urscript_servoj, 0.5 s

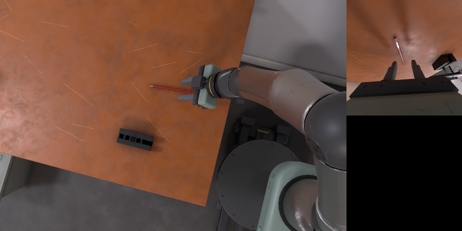R joints 35 31 -9 132 -75 -35 -142, 448 -227 45, 62 11 -78, -6 99 9, 40. Torso joints 451. Camera 428 -53 957, 4 -10 -99, -97 -26 -1
servoj([0.6104, 0.5337, -0.1551, 2.3101, -1.3103, -0.6178, -2.4854])
rq_move(163)
set_torso([0.451])

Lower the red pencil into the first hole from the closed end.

servoj([0.5967, 0.5661, -0.1786, 2.3135, -1.2133, -0.6417, -2.6913])
